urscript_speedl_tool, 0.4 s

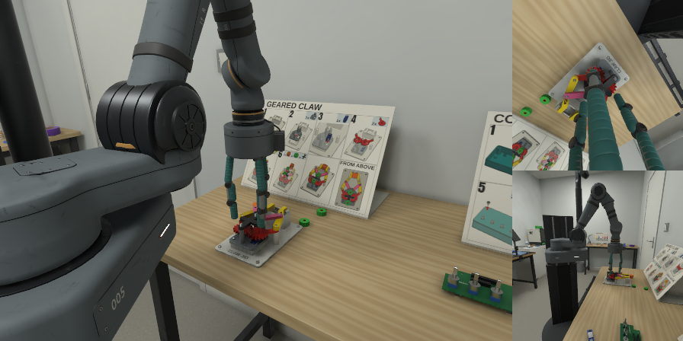R -19 320 617, 0 100 -1, -58 0 -81, 67. Base. Camera 399, -1 34 94, 100 4 0

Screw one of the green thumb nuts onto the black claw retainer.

speedl(in_tool([0.029, -0.074, -0.061, 0.01, 0.00, -1.01]), a=5)
rq_move(167)
set_base([0.000, 0.000, 0.000])
